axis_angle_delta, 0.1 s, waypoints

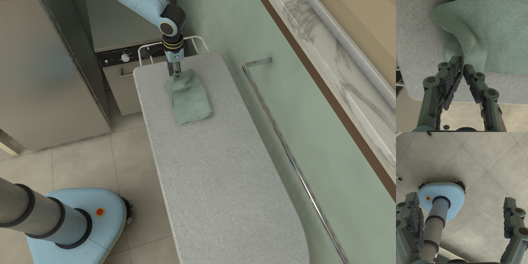R 516 -241 1055, 1 0 -100, 0 -100 0, 104. L 273 630 946, 0 2 -100, 71 -71 -1, 4. Camera 611 101 1660, -19 44 -88, 89 46 4

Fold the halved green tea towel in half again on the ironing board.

right position: 0.0 -0.1 -0.1; rotation: 0.11 0.99 0.01 0.4
left position: 0.2 0.3 -0.3; rotation: -0.55 -0.82 0.16 0.3; gripper: 0.6
